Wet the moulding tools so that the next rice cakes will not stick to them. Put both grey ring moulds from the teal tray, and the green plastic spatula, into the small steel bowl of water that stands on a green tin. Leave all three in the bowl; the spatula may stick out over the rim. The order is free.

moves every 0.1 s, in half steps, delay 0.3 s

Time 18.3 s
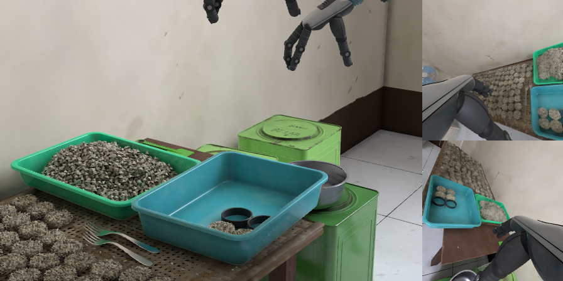C522 R550594600500600500401500487096t515488623i521606624m504606625e641540632 L511548499500600500599500513096t515512623i521394624m504394625e557512433

hold
R494502492500502500500t500506501i500494501m500494500 L501500490
R487504477500508500500t500511501i500489501m500488500 L501500476
R476506456500514500500t500511501i500488501m500488500 L502500453
R465510437500520500500t500512500i500488500m500488500 L502500431
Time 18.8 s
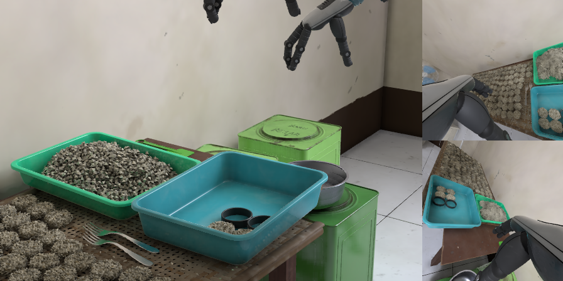C522 R550594600500600500401500487096t515488623i521605624m504606625e641540632 L511548499500600500599500513096t515512623i521394624m504394625e557512433

R455512422500526500500t500512500i500489500m500488500 L502500417
R451512415500528500500t500512500i500489500m500488500 L504500416
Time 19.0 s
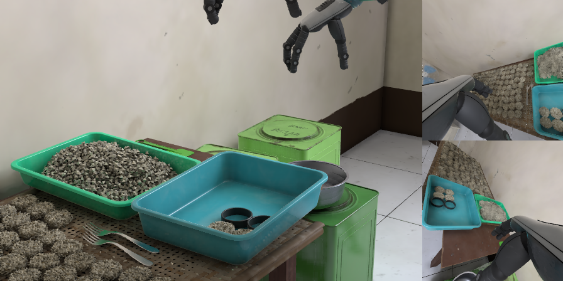C522 R549594597500600500400500490086t515496624i521597626m504598625e639542631 L511548496500600500599500513096t515512623i521394624m504394625e558512431

R449512412500528500500t500512500i500489500m500488500 L504500430e529496440
R449514412500528500500t500511500i500489500m500488500 L503500450
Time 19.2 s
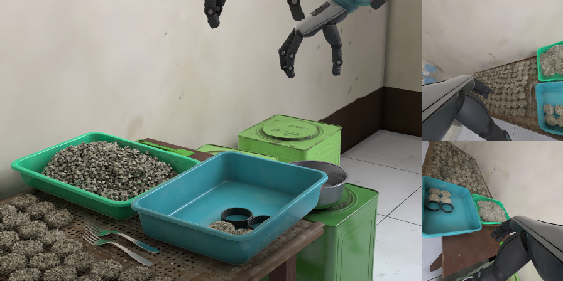C522 R545596590500600500400500498073t515503624i521590626m504591625e634549629 L511548488500600500599500513096t515512623i521394624m504394625e560513425

R447512410500530500500t500510500i500488500m500488500 L500500471
R449512409498530501500t500509500i500493500m500490500
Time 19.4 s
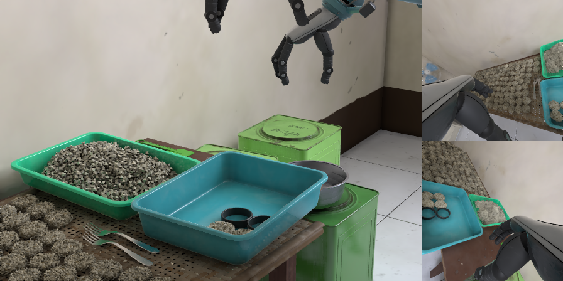C522 R541597583500600500400500506062t515508624i521584626m504585625e625558623 L512548481500600500599500513096t515512623i521394624m504394625e563514417

R449512409498528501500t500508500i500494500m500495500
R450514411500528500500t500503500i500496500m500497500
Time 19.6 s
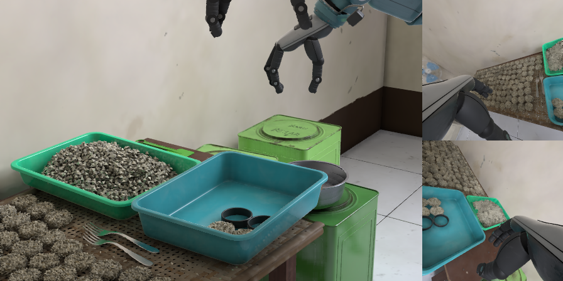C522 R534598572501600500402501520044t515517624i521576626m504576625e616567613 L512548475500600500599500513096t515512623i521394624m504394625e566513412

R450516411501528502500t500503500
R450518411501528502500t501507498i500494498m500496499
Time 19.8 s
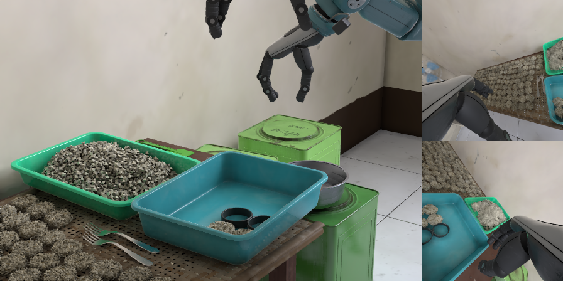C522 R528600562500600500405501530033t515522625i521571626m504570625e608574601 L512548474500600500599500513096t515512623i521394624m504394625e566513411

R452522417500528500500t500502500i500499500m500499500 L500500500
R455524422500526500500i500501500
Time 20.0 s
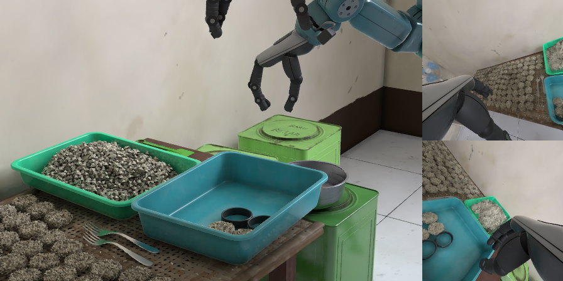C522 R523601553501600500408501540029t515524625i521568626m504568625e601577589 L512548474500600500599500513096t515512623i521394624m504394625e566513411

R465522437498520501500
R475516454499514503500
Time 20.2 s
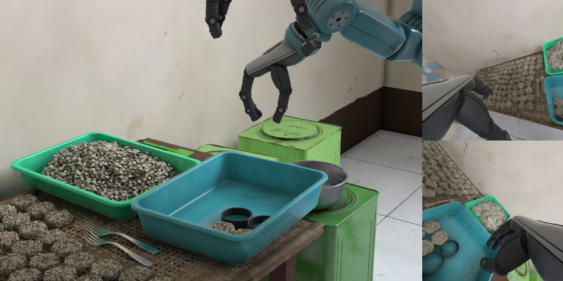C522 R518603543500600500413500549023t516528624i521565625m504566625e595578578 L512548474500600500599500513096t515512623i521394624m504394625e566513411

R486508476
R495504489500502500500
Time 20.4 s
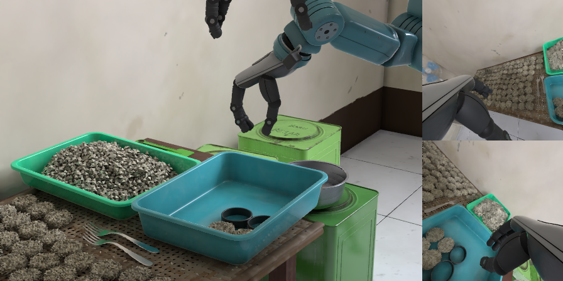C522 R513606536501600500418500557025t515527624i521567625m504567625e590577568 L512548474500600500599500513096t515512623i521394624m504394625e566513411

hold
hold
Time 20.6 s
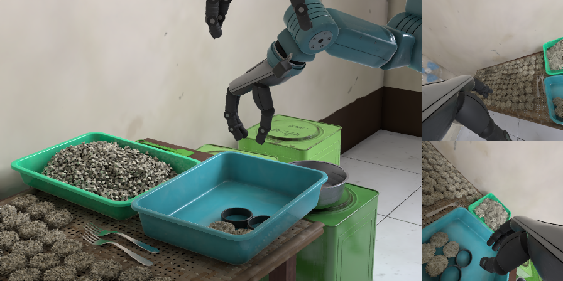C522 R511607532500600500421500561026t515526624i521567625m504567625e587575562 L512548474500600500599500513096t515512623i521394624m504394625e566513411

hold
R501506502 L500506500e498518504
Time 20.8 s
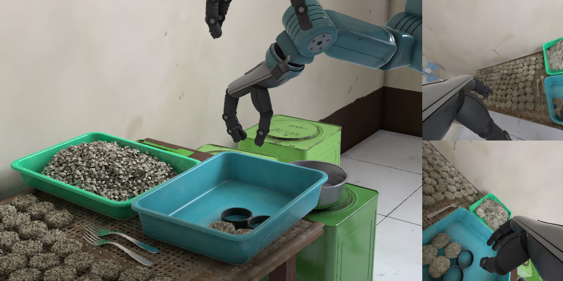C522 R510607531500600500421500561026t515526624i521567625m504567625e586575561 L512548474500600500599500513096t515512623i521394624m504394625e566513411

R501520502e498520504 L497522499e494554506
R500540500e495538503 L497540499e489588509
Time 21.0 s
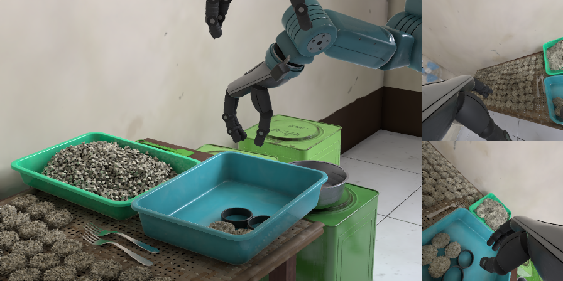C522 R510607531500600500421500561026t515526624i521567625m504567625e586575560 L512548474500600500599500513096t515512623i521394624m504394625e566513411

R498552501e495550503 L497554499501500497500e486602512
R498558501499500498500e498552501 L500560500e487606513
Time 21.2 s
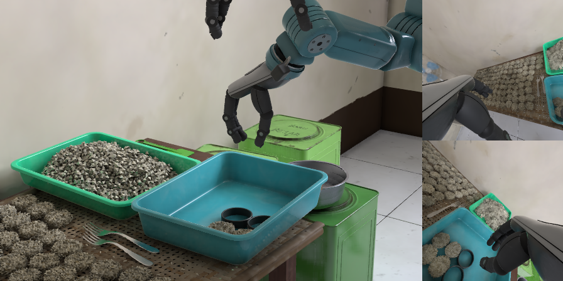C522 R511608531500600500421500561026t515526624i521567625m504567625e586575561 L512549474500600500599500513096t515512623i521394624m504394625e566514411

R500550500e497550499 L500550500e487592513
R502544499e496548501 L500542500e486578512
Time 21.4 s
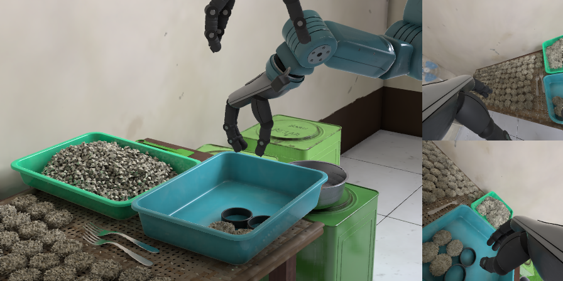C522 R511612531500600500421500561026t515526624i521567625m504567625e586579561 L511553474500600500599500513096t515512623i521394624m504394625e565523412

R500538500e494548502 L500538500e486572512
R500540500e496548501 L501542502e486578514
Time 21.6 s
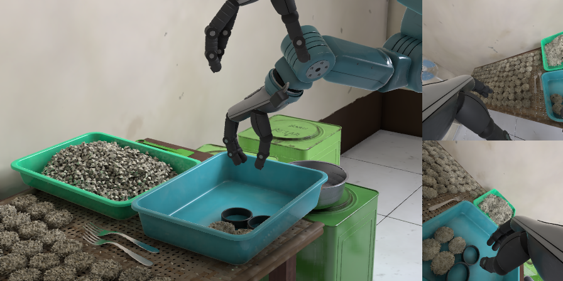C522 R511620531501600500421501561026t515526624i521567625m504567625e586585561 L511561474501600501599499513096t515512623i521394624m504394625e564534414

R499536498501500502500e496548501 L500538500498500501500e485580517
R499524498e491548501 L503524501e481574522
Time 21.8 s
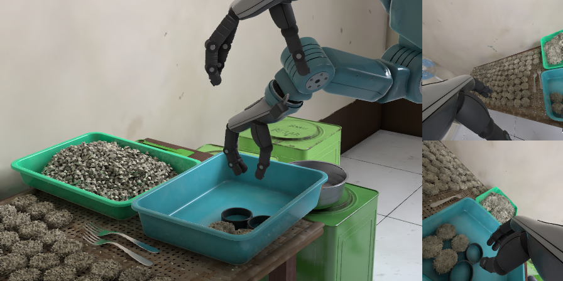C522 R511624531501600500421501561026t515526624i521567625m504567625e586590561 L511565474501600501599499513096t515512623i521394624m504394625e563543415

Le488550522
hold
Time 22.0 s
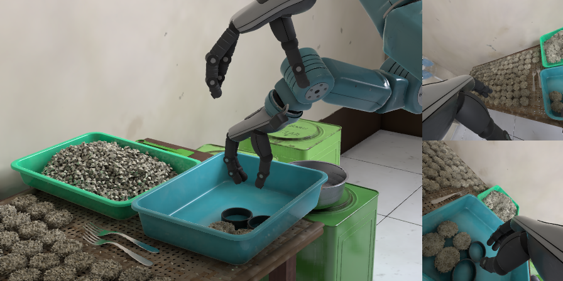C522 R511628531501600500421501561026t515526624i521567625m504567625e585595562 L511569474501600501599499513096t515512623i521394624m504394625e561551416

R500496500
hold
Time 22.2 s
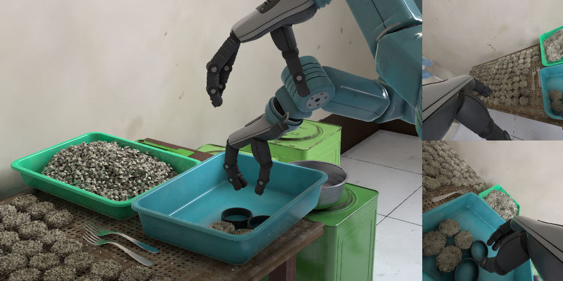C522 R510630531500600500421500561026t515526624i521567625m504567625e584600562 L512571474500600500599500513096t515512623i521394624m504394625e560559418

R500504500 L499504498500500500500
hold
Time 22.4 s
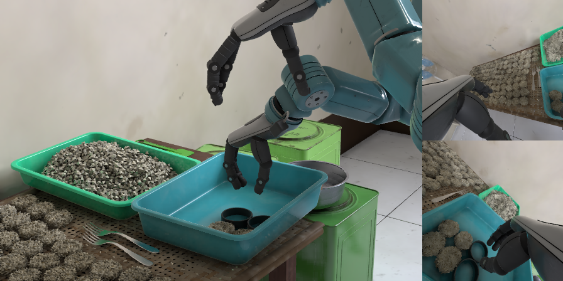C522 R510629531500600500421500561026t515526624i521567625m504567625e584601562 L512570474500600500599500513096t515512623i521394624m504394625e559561420

R500510500 L500500500
R500524500
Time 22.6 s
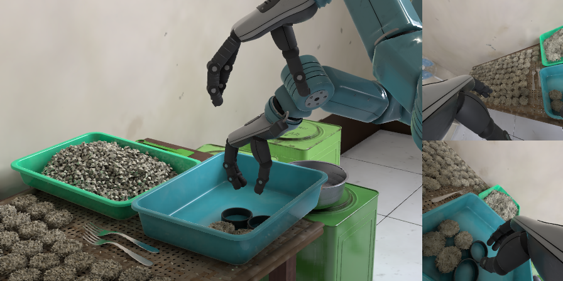C522 R510630531500600500421500561026t515526624i521567625m504567625e584601562 L512571474501600500599499513096t515512623i521394624m504394625e559561420

R501540502498502501500
R501552502
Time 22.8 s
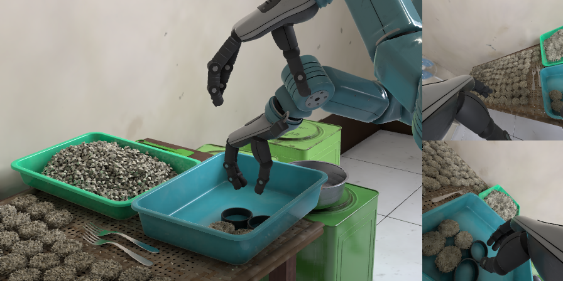C522 R510630531500600500421500561026t515526624i521567625m504567625e584601562 L512571474500600500599500513096t515512623i521394624m504394625e559561420

R498554501
R498544501e499502510
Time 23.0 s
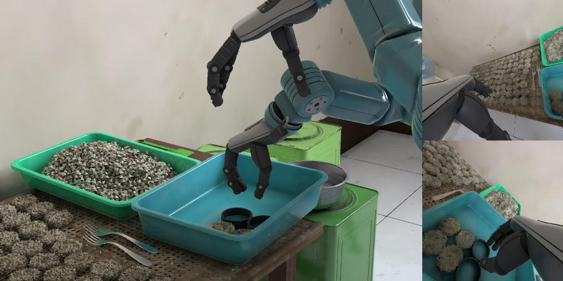C522 R510633531500600500421500561026t515526624i521567625m504567625e584601562 L512571474500600500599500513096t515512623i521394624m504394625e559561420

R500534500e494500516
R500530500e492500517
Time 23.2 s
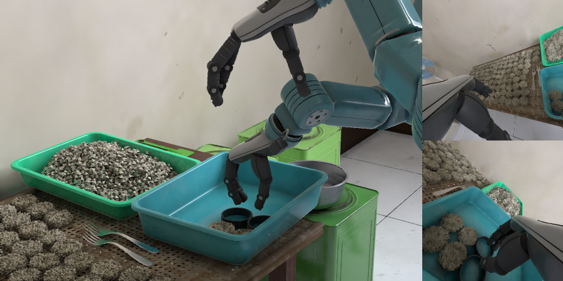C522 R510639531500600500421500562026t515526624i521567625m504567625e586601562 L512571474500600500599500513096t515512623i521394624m504394625e559561420

R500522500e493500512
hold
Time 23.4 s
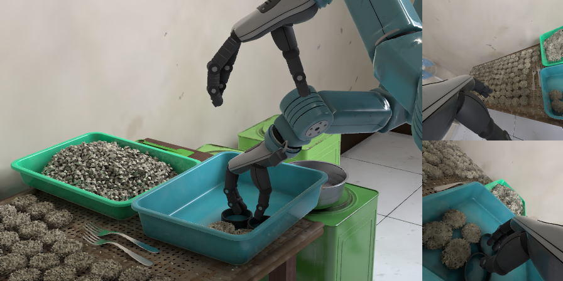C522 R510643531500600500422500562026t515526624i521567625m504567625e586602563 L512571474500600500599500513096t515512623i521394624m504394625e559561420

R500502500
hold
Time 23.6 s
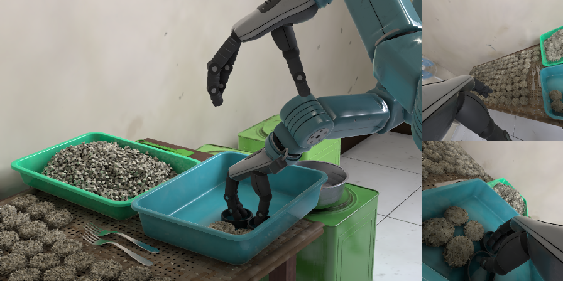C522 R510646531500600500421500562026t515526624i521567625m504567625e585601564 L512571474500600500599500513096t515512623i521394624m504394625e559561420

hold
Rt500503500i500498500m500497500
